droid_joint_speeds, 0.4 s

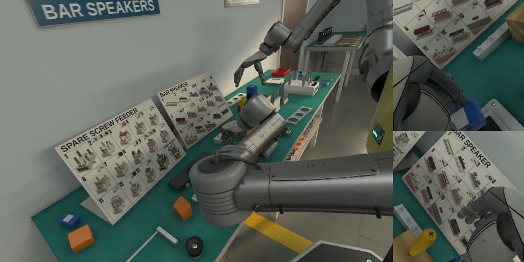R joints -1 146 -34 132 46 -1 87, 481 -473 254, 0 0 -100, 100 0 0, 104, tips 9 -10 133, 25 112 135, 7 113 135, -11 113 131. L joints 76 19 -83 115 35 -80 84, 513 -171 92, 2 -1 -100, -85 53 -2, 30, tips 14 -22 134, 26 -69 135, 6 -69 135, -11 -47 60. Torso joints 625. Base. Camera 400 510 565, 32 -81 -49, -95 -30 -11

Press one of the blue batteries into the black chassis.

[0.00, 0.01, 0.00, 0.00, 0.00, 0.00, 0.00, 0.00, 0.000, 0.000, 0.000, 0.000, 0.000, 0.000, 0.000, 0.000, 0.000, 0.000, 0.000, 0.000, -0.07, -0.07, -0.02, 0.06, -0.10, -0.36, 0.37, 0.85, 0.000, 0.000, 0.000, 0.000, 0.000, 0.000, 0.000, 0.000, 0.000, 0.000, 0.000, 0.000, -0.001, 0.000, 0.000, 0.000]
